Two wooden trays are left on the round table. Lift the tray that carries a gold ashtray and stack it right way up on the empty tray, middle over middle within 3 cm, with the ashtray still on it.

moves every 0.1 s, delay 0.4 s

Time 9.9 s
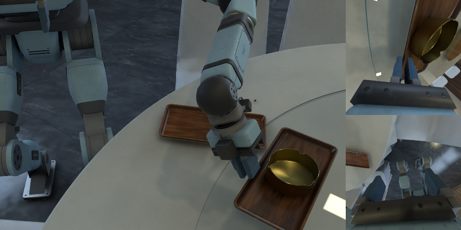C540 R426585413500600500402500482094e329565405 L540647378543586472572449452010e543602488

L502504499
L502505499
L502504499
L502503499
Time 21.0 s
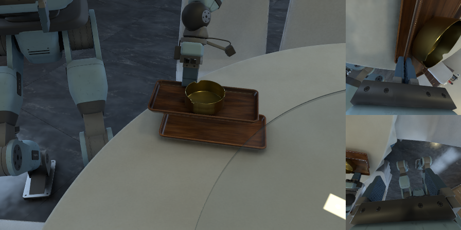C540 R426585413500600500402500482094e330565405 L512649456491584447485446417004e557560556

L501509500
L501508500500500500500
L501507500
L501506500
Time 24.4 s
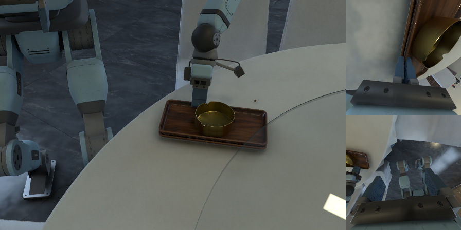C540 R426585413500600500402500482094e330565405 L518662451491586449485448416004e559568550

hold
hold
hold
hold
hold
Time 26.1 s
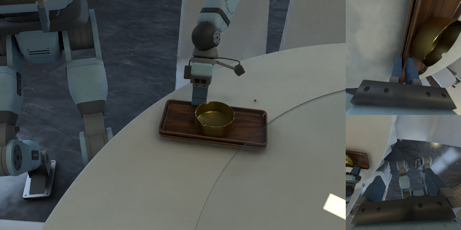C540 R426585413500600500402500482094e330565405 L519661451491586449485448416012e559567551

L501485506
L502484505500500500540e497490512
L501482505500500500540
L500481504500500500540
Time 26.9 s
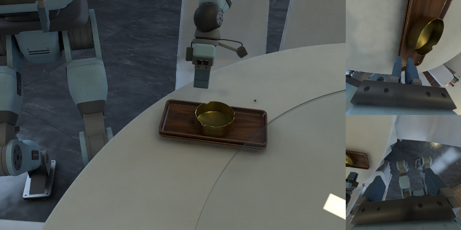C540 R426585413500600500402500482094e329565405 L520649456491586449485448416021e557557559

L500475501
L500476501
L500478501
L500480501
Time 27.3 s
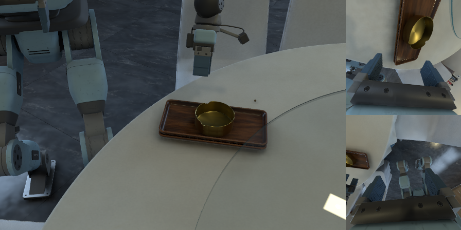C540 R426585413500600500402500482094e329565405 L520639458492586449485449416094e555551563

L501486500
L501492498
L501496498
hold
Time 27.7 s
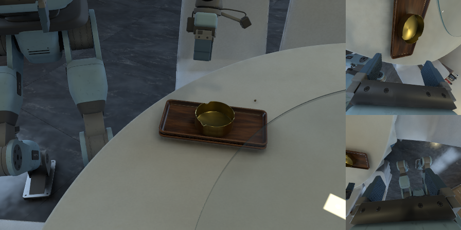C540 R426585413500600500402500483094e329565405 L520629458492586449485449416094e552546568

L500500500
hold
hold
hold
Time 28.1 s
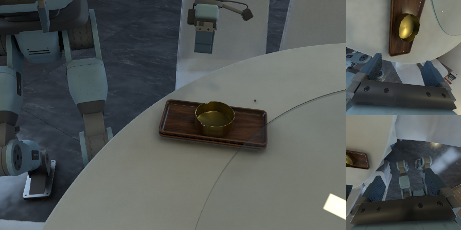C540 R426585413500600500402500482094e329565405 L520624458492586449485449416094e551544569

hold
hold
hold
hold
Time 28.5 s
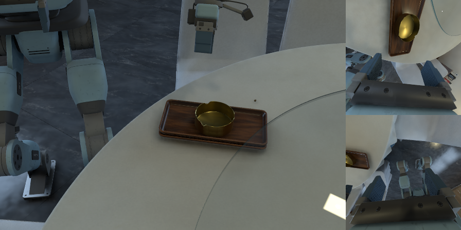C540 R426585413500600500402500482094e329565405 L520624458492586449485448416094e551544569

hold
hold
hold
hold
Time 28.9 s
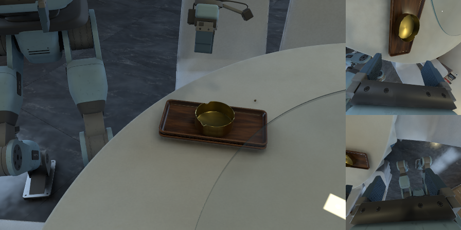C540 R426585413500600500402500482094e329565405 L520624458492586449485448416094e551544569

done
